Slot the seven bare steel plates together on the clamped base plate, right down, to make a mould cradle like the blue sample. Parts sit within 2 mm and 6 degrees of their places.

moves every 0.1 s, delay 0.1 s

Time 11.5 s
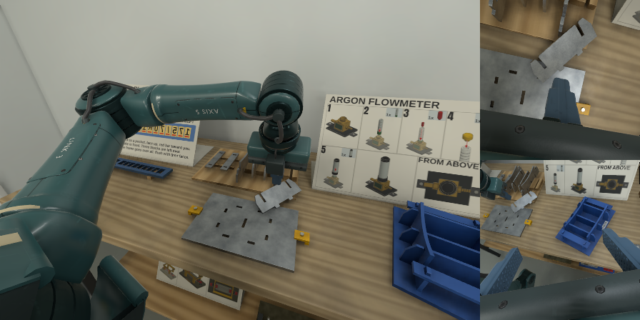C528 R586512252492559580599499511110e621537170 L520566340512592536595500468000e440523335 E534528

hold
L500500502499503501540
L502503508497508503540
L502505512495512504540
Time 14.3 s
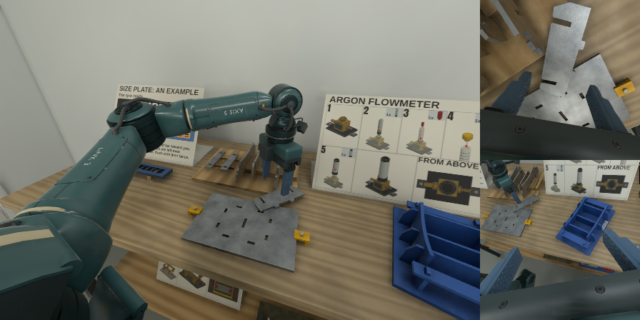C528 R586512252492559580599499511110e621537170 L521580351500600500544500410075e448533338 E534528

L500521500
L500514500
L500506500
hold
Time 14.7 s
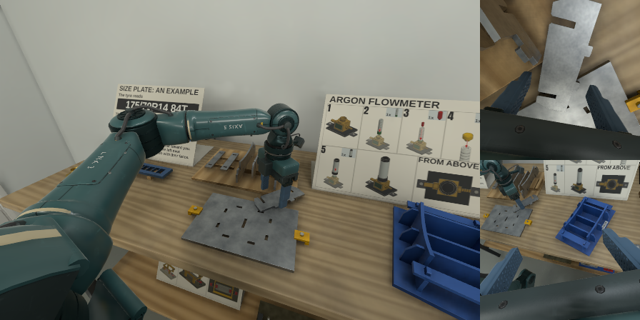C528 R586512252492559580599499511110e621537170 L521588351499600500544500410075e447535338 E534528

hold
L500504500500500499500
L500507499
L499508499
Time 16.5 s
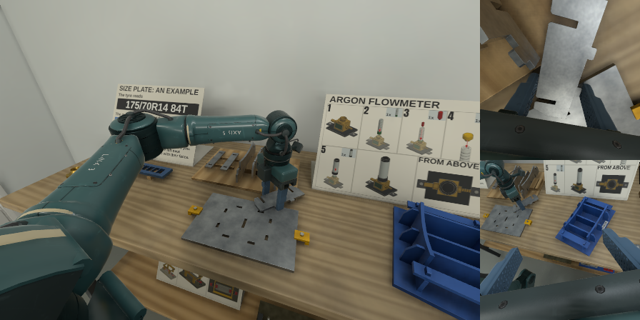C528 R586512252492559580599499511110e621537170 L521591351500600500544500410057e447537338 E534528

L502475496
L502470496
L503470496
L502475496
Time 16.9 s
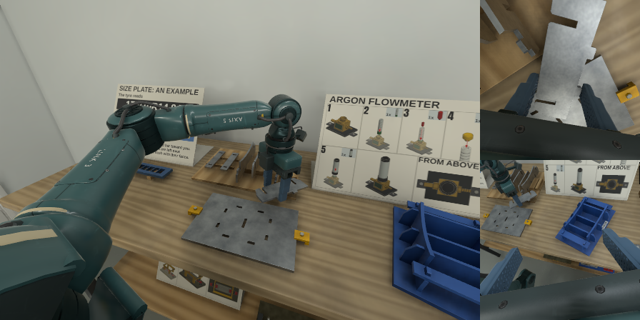C528 R586512252492559580599499511110e621537170 L522581350500600500544500410057e448533338 E534528

L501482497
L501488498
hold
L500498500
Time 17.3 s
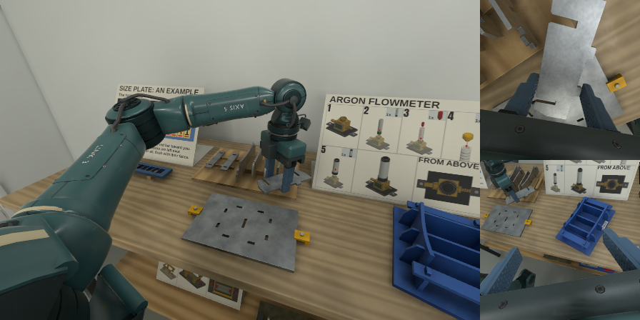C528 R586512252492559580599499511110e621537170 L522574348500600500544500410057e449530337 E534528

hold
hold
L506496495503504498500
L513493489506508497500
L518491484508512496500
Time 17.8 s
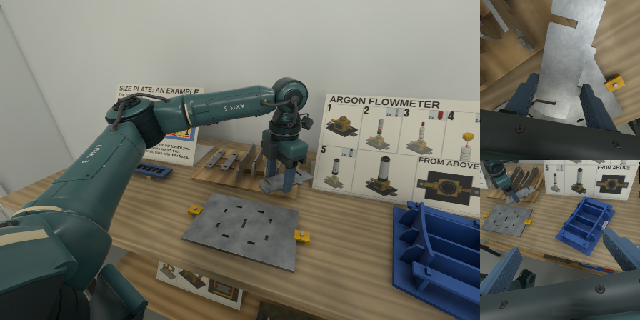C528 R586512252492559580599499511110e621537170 L525573346502600504539503408057e450529337 E534528

L521490482509514495500
L521490482509515495500
L521490482510515495500
L520490483510515495500
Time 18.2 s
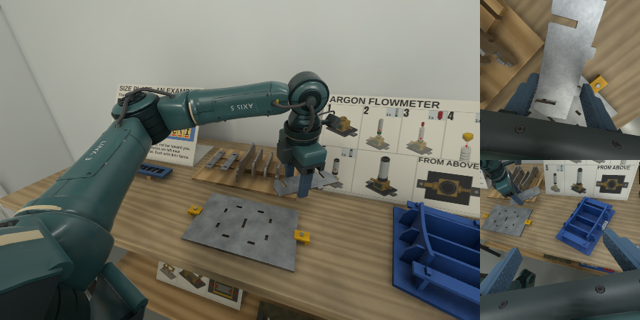C528 R586512252492559580599499511110e621537170 L533569340510598515521512403057e453527337 E534528

L519489484510515495500e508490497
L519490485510515495500
L518491484510515495500
L517491485509515495500
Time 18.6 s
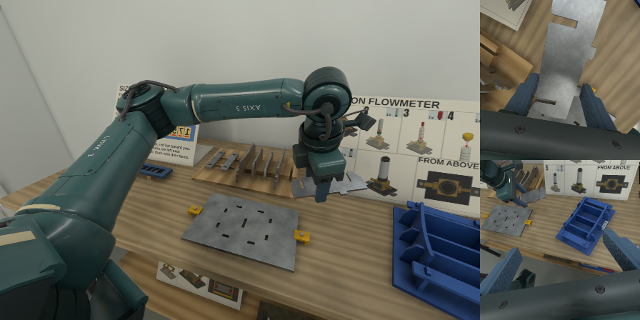C528 R586512252492559580599499511110e621537170 L541565333522594526500527404057e457523336 E534528

L517491486509515495500
L516491487510515495500
L516492487510515495500
L515492487509515495500
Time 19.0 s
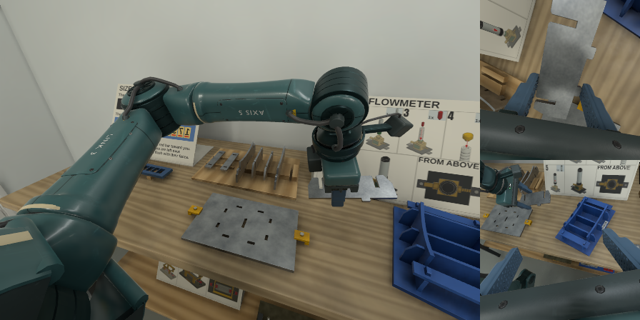C528 R586512252492559580599499511110e621537170 L550561326537587533479543412057e460522335 E534528

L514492488509514495500
L513492489510515495500
L513493489510515495500
L512493490510515495500
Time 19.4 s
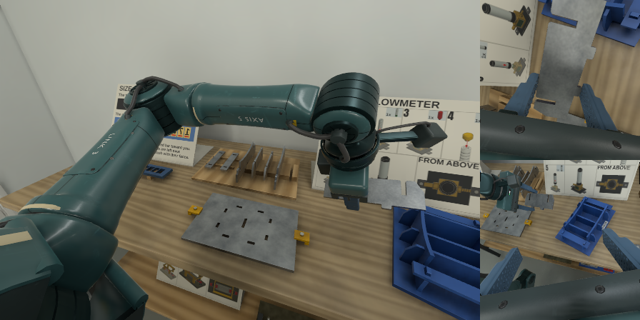C528 R586512252492559580599499511110e621537170 L555559322549580535466555424057e461521335 E534528

L511494490509515495500
L510494491509515494500
L509494491510515494500e495500500
L509494492510515495500
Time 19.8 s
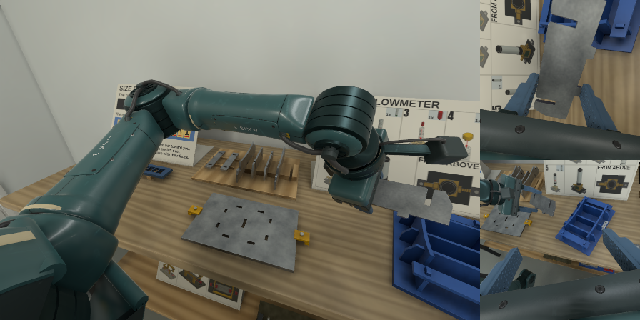C528 R586512252492559580599499511110e621537170 L560556317563570534455568442057e460523335 E534528

L508494493509515495500
L507495493509515495500
L507495493510514495500
L506496494510514495500
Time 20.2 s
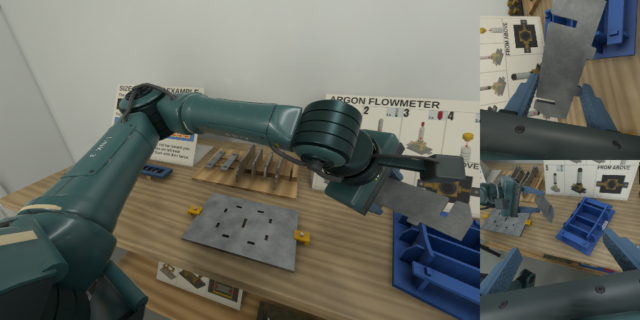C528 R586512252492559580599499511110e621537170 L564554314576559527450580467057e457524336 E534528

L505497495509515495500
L504496496508514495500
L503496496507512496500
L502498497505507498500
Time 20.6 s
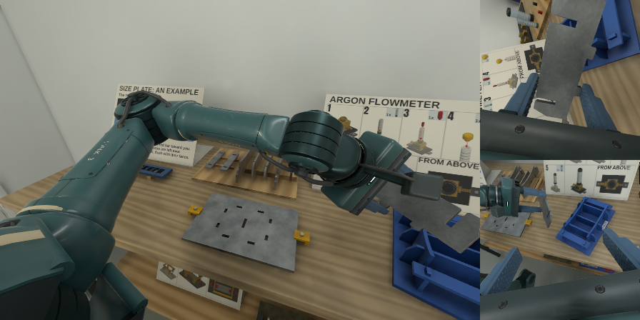C528 R586512252492559580599499511110e621537170 L566553312584552518450586486057e454527337 E534528

hold
hold
L499499500499500499500
hold
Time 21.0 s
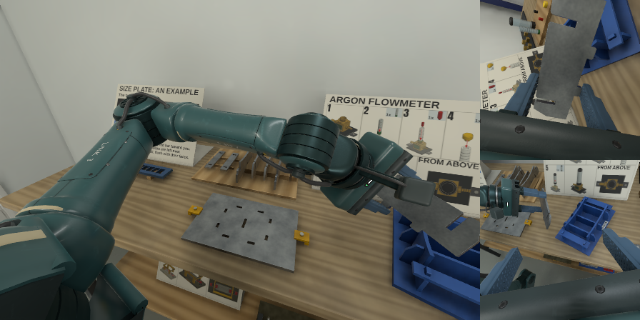C528 R586512252492559580599499511110e621537170 L566553312585550516451587491057e453528337 E534528

hold
R500502507499499501460
R499505516497499502460
R499509527494498504460 L500499500
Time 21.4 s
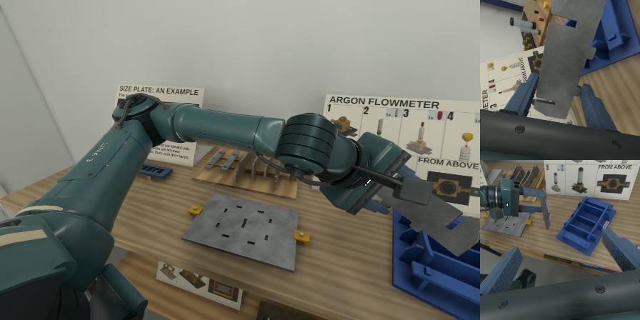C528 R586513256491561579599500512100e622537174 L566553312585550516451587490057e452528337 E534528

R498512534493497505460
R497515541491497507460
R496517544490497508460
R495518546488496508460
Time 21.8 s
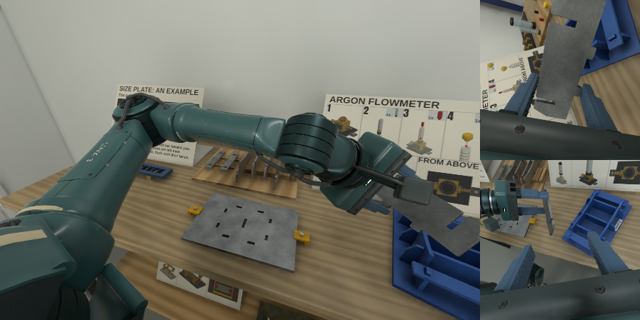C528 R585518270482568571598510515068e625536186 L566553312585550516451587490057e453528337 E534528

R495519545488495509460
R493520542487495510500
R492520538487495510500
R491519532487495509500
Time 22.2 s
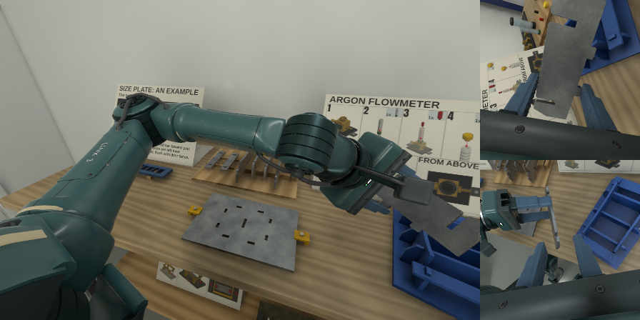C528 R582527289467577554594527518032e625536207 L566553312585550516451587490057e453528337 E534528

R490519527487495510500
R489518522487495510500
R489517517487495509500
R490515511491497506500
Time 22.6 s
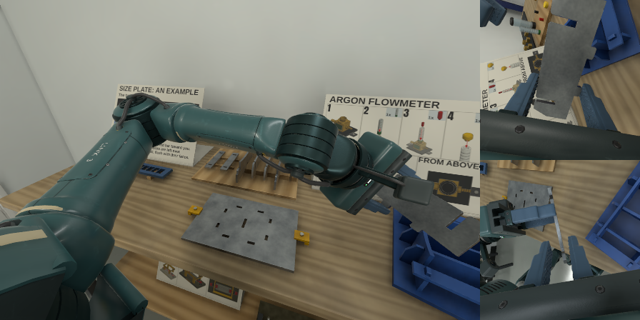C528 R577537301451581532587546518024e621538225 L566553312585550516451587490057e453528337 E534528

R492512507495499504500
R495507503
hold
hold
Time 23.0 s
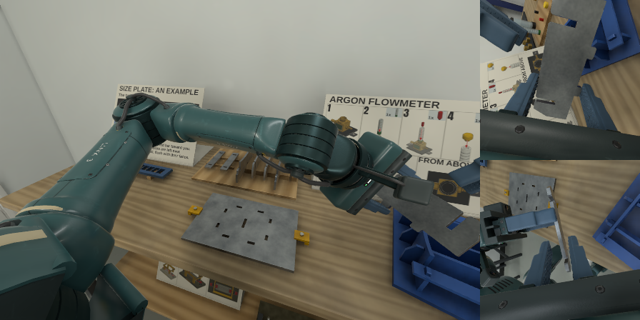C528 R574540303447580528585550516024e620539228 L566553312585550516451587490057e453528337 E534528

hold
hold
R496504503500498499500
R492509507501497499500
R489514508
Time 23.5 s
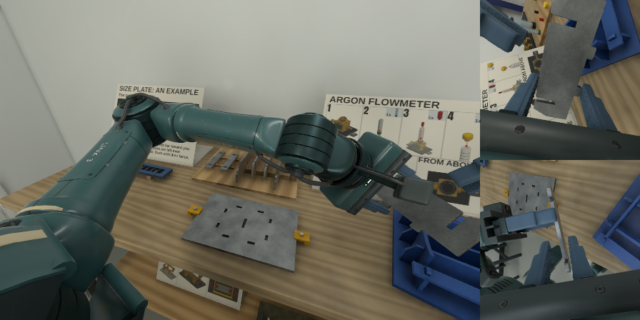C528 R574541304448580528585549518024e620539228 L566553312585550516451587490057e453528337 E534528

R489517506
R489517506
R490516505
R492512504
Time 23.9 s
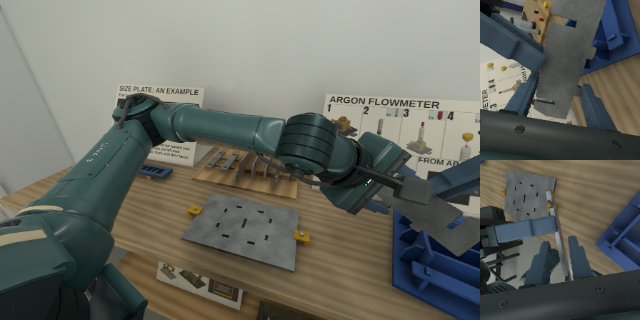C528 R569548307447580528585549519024e619543230 L566553312585550516451587490057e453528337 E534528

R494509503
R496505502
hold
hold
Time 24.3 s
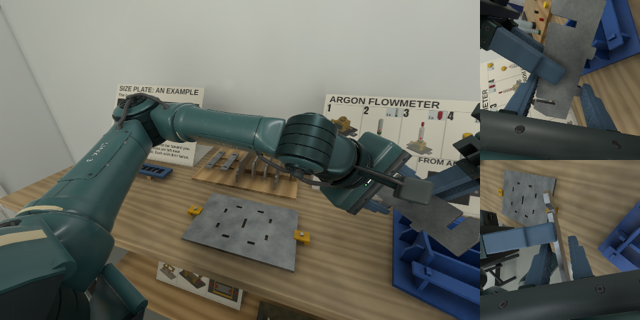C528 R566552308447580528585549519024e619545231 L566553312585550516451587490057e453528337 E534528

hold
R500499500500500500476
hold
hold
hold
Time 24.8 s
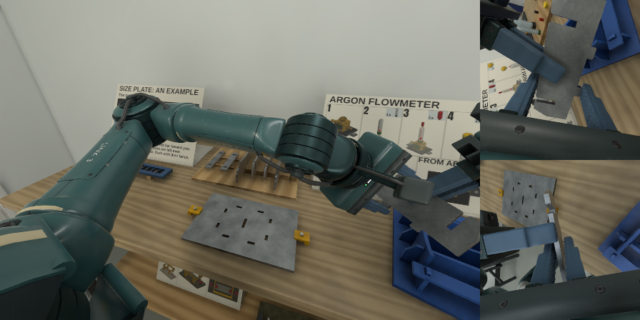C528 R566552308447580528585549519006e619545231 L566553312585550516451587490057e453528337 E534528

hold
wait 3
L500500500500500500520
hold
hold
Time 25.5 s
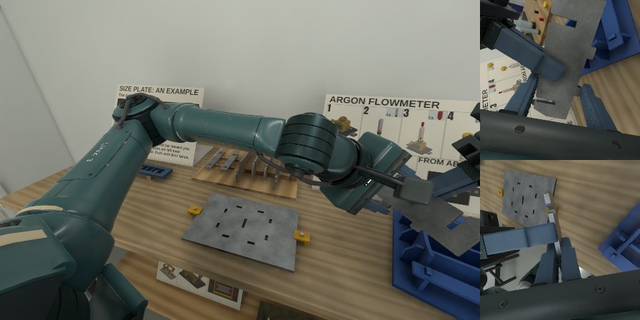C528 R566552308447580528585549519006e619545231 L566553312585550516451587490064e453528337 E534528

R500499499
hold
hold
L496498499
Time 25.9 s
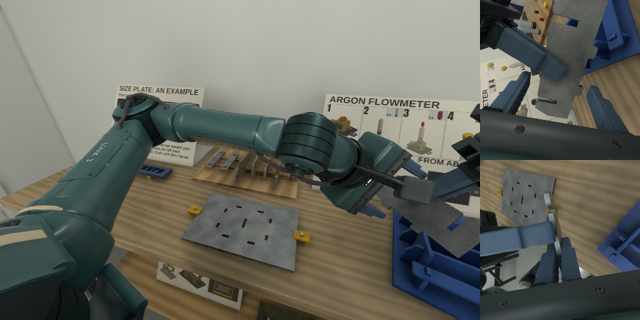C528 R566552308448581528585549519006e619545231 L566553312585550516451587490077e453528337 E534528

L488493498
L478488498
L469484500499498500500e469492495
L467483504496494499500e468492493
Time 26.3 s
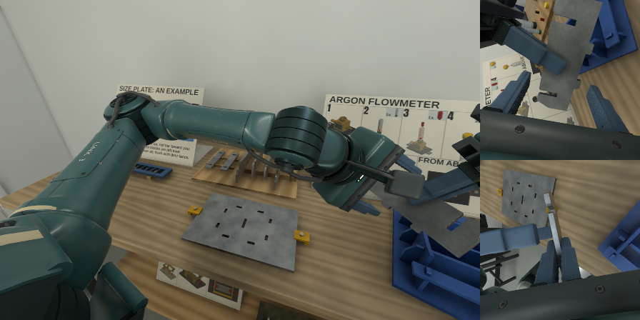C528 R566552308447580528585549519006e619545231 L561550311585550516451587490077e448527337 E534528

R500499500 L471485507493489498500
L475489510491485498500
L477491512490484498500
L478492514490484498500
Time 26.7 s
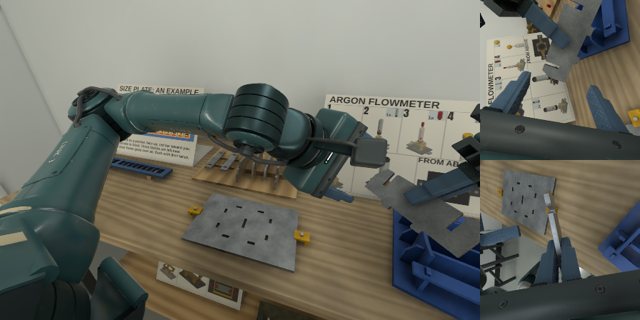C528 R566552308447580528585549519006e619545231 L547543315583550526457586472077e434525334 E534528

L479492516490484497500
L480494518490484497500
L481496520490484497500
L482497521490484498500e487499495
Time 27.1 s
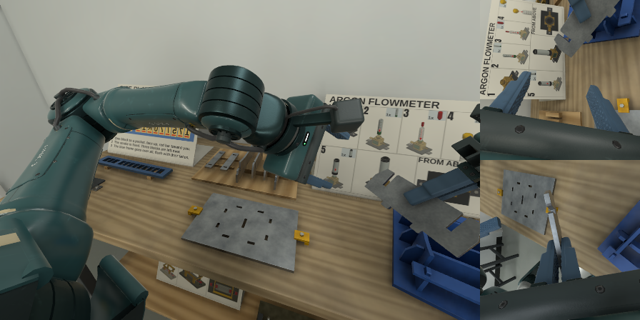C528 R566552308447580528585549519006e619545231 L538540321578551536468582453077e429525332 E534528

L483497522490484498500
L484498524490484497500
L484500525490484497500
L485501526490484498500
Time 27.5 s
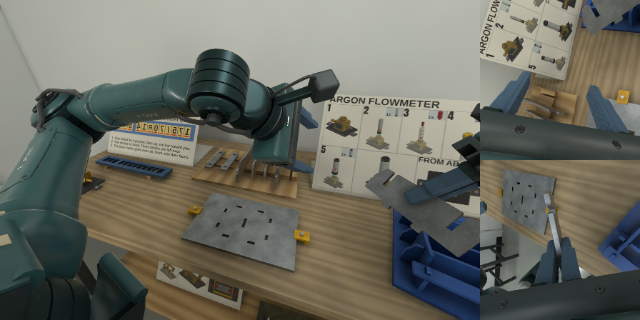C528 R566552308447580528585549519006e619545231 L531539331570555546485574435077e424525330 E534528

L486501527490484498500
L487502527490484498500
L488503527490484497500
L489504528491484497500
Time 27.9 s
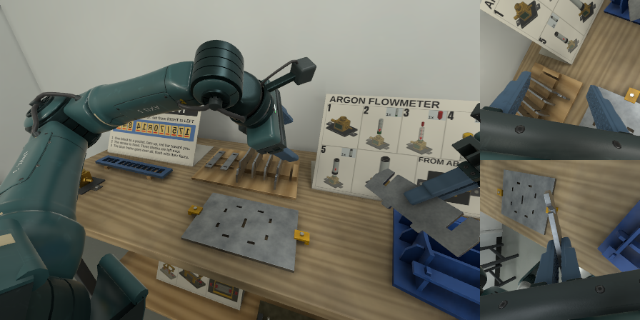C528 R566552308448580528585549519006e619545231 L525540342560560553504563423077e422527330 E534528

L489505528491484498500e501499500
R496499502500501499500 L490506528490484498500e502499501
R488499505499502498500 L492506528490484497500e504500502
R477500509499503497500 L492507529490484497500e507501503
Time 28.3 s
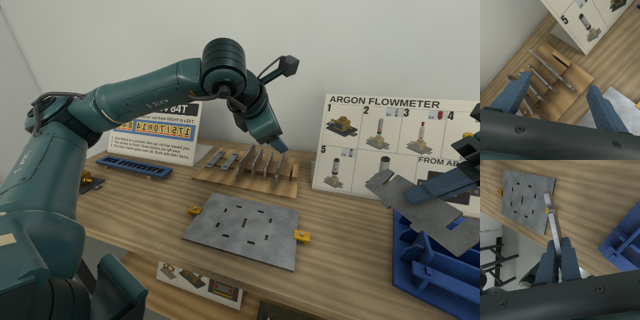C528 R565552309449581528586548518006e618544233 L520543356548567557529549418077e422528330 E534528

R467501513500505495500 L492508528490484498500e507500503
R459502516500507493500 L493508528490484498500
R454504518499509492500 L494508527491484497500
R453507518499510491500 L495509526491484497500
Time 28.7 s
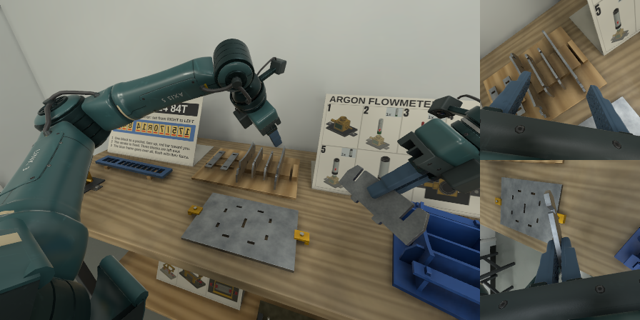C528 R552553314457585531590542512006e614540240 L517546367537574556547537420077e425528331 E534528

R453510518500510490500 L495510526490483497500
R455513518500511489500 L496510525490484498500
R457517518499512489500 L497510524490484498500
R461522516499513488500 L498510523491484497500
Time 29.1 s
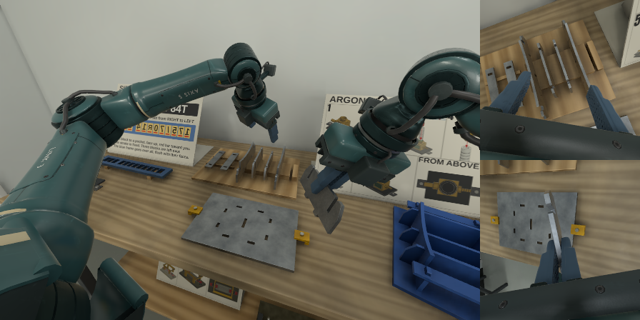C528 R530558323478591536597525495006e595530258 L515551380526582551569522431077e432528334 E534528

R468527513499514487500 L498511521491484497500
R477530510499514487500 L498511520490484497500
R485533507499513487500 L500511519490484497500
R492530504500510490500 L501512517491484498500
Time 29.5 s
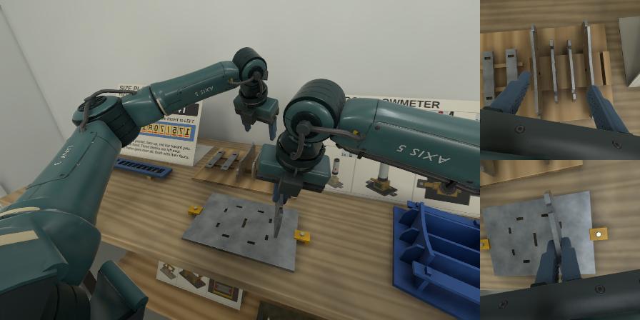C528 R518569328500593536597509477006e581527266 L514555388518587545583510446077e438528336 E534528

R496523501 L501512515491484498500
R499515500500501499500 L501511513492487498500
R500508500 L502512512495492498500
L501509509
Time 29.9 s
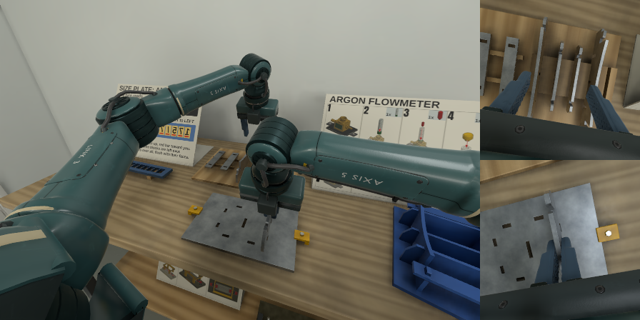C528 R515580329512593536595500468006e574530270 L514561395512593535594501466077e447530337 E534528

R499500499 L501504504500499500500
hold
hold
hold
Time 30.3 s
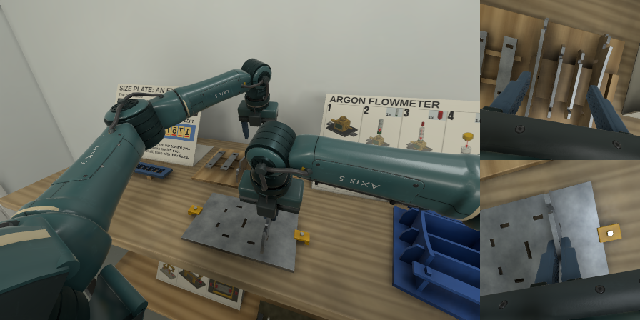C528 R515581329512593536595500469006e574530270 L515563397511593534595500468077e448530337 E534528

hold
hold
R500498500
hold
R500498500
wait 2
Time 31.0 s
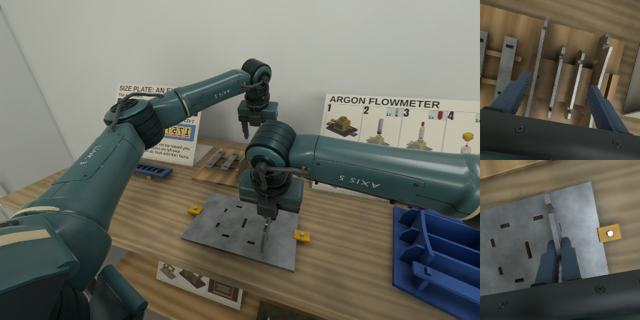C528 R515580329512593536595500469006e574530270 L515563397511593535595500468077e448530337 E534528

R501500501
R501501503500499500500
R501502503
R500502501
R499502499
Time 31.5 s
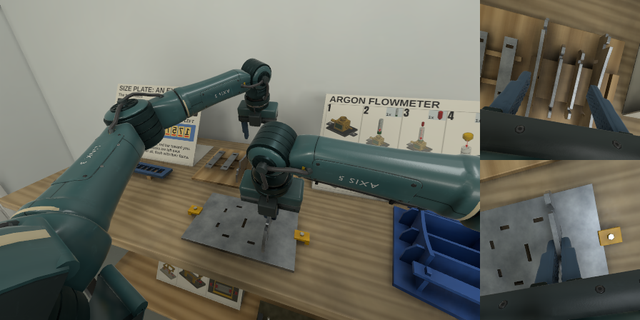C528 R516581330512593536595500469006e574530270 L515563397511593535595500468077e448530337 E534528

R499502499
R500502500
R500502500
R500505500
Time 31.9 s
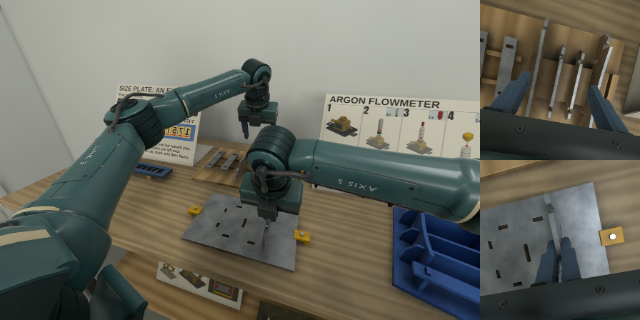C528 R516583330512593536595500469006e574531270 L515563397511593535595500468077e448530337 E534528

R500507499
R500505499
hold
hold
R500502500499500500514
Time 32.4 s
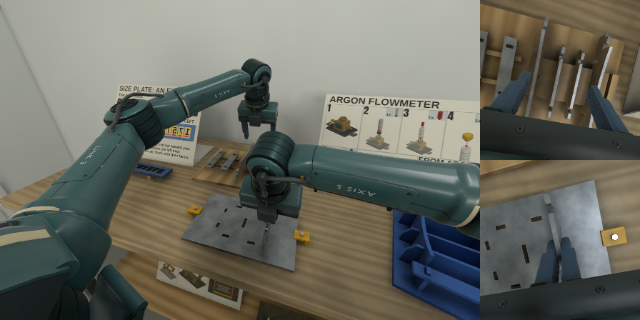C528 R516584330512592536595500469006e574532270 L515563397511593535595500468077e448530338 E534528

hold
hold
hold
R500496499
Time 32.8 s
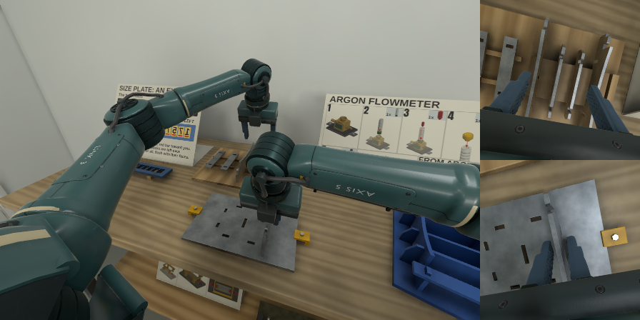C528 R516585330512593536595500469020e574532270 L515563397511593535595500468077e448530337 E534528

R500488500
R500477500
R500467500
R507462496
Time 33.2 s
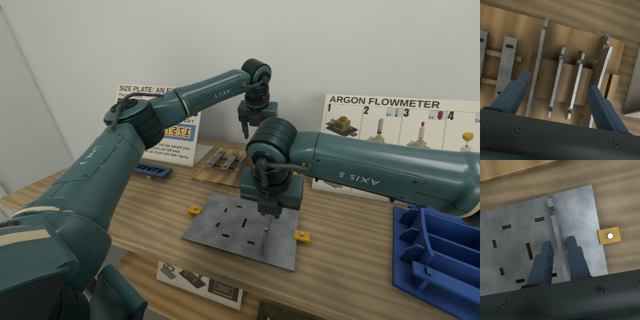C528 R516576330512593536595500469020e573528269 L515563397511593535595500468077e448530337 E534528

R520463490
R533469485
R540476481
R544483478500500500500
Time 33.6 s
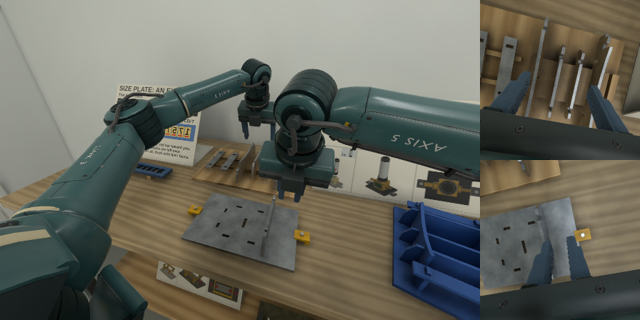C528 R526563325511593536595500469020e580522265 L515563397512593535595500468077e448530337 E534528

R546487477
R546489478
R546490478
R546491477e534500465
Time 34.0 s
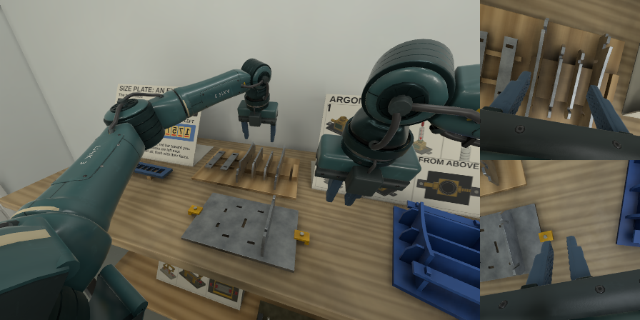C528 R545557315511593536595500469020e597521253 L515563397512593535595500468077e448530337 E534528

R546493477e531500463
R546493477e529504462
R546494478
R546494478
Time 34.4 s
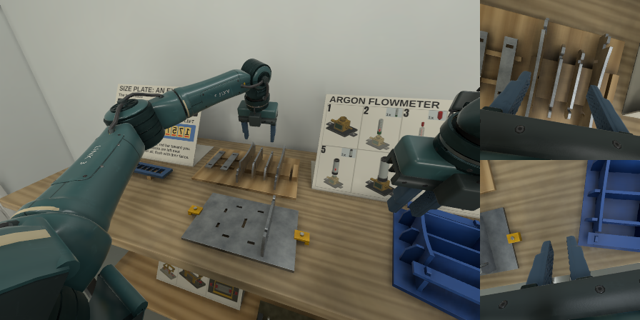C528 R566554305511593536595500469020e611522237 L515563397512593535595500468077e448530337 E534528

R546495477
R544496478
R538497481
R530498486
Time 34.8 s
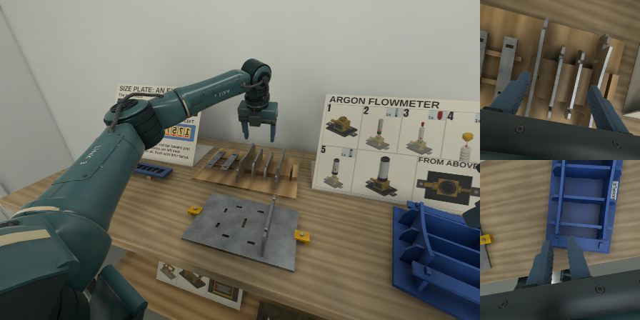C528 R587552295511593536595500469020e622527217 L515563397511593535595500468077e448530338 E534528

R521498490
R513499494
hold
hold
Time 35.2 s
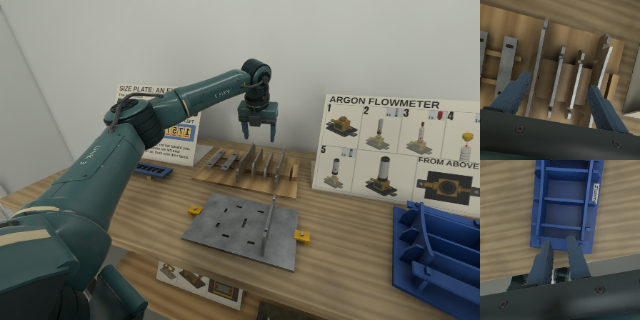C528 R593551292511593535595500469020e623529212 L515563397511593535595500468077e448530338 E534528

hold
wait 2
R500501500
hold
hold
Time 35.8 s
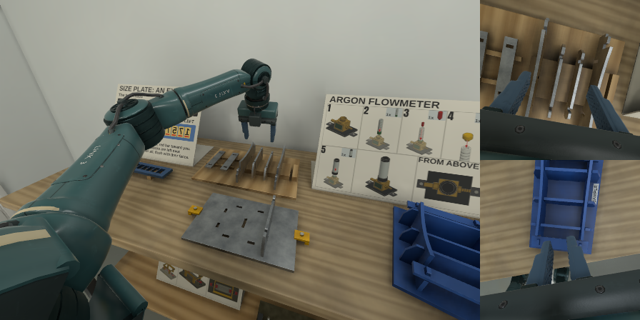C528 R593552292512593535595500469020e623529212 L515563397511593535595500468077e448530337 E534528

hold
L500505500500500500460
L499510500500500500460
L499513500500500500460
L500513500500500500460
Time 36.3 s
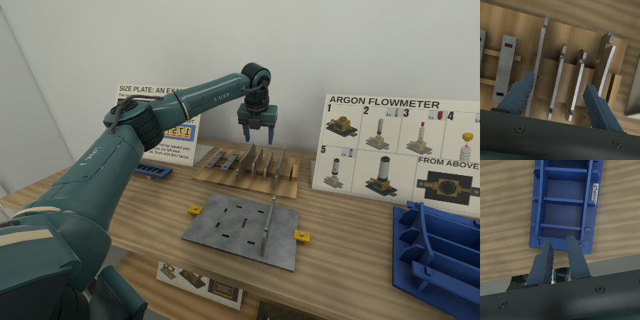C528 R593552292512593535595500469020e623529212 L514566397511593535595500468063e447531338 E534528

L500513500500500500462
L500513500
L499512500
L499513500
